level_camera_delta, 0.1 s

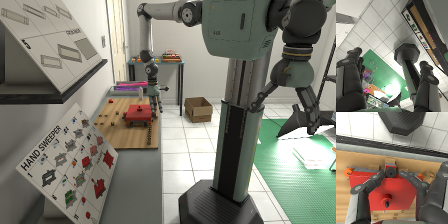R -84 526 1221, 3 99 -11, 26 -12 -96, 30, tips 0 -25 144, 23 103 129, 0 24 146, -23 98 133. L 296 242 515, 0 100 0, -72 0 69, 126, tips 0 76 145, 23 -74 147, 0 -74 147, -23 -74 147. Base. Camera 1400, 0 41 91, 100 0 0

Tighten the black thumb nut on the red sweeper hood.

R500504500500500500501t500500500i500500500m500500500r500505495 L500500500 B500500500
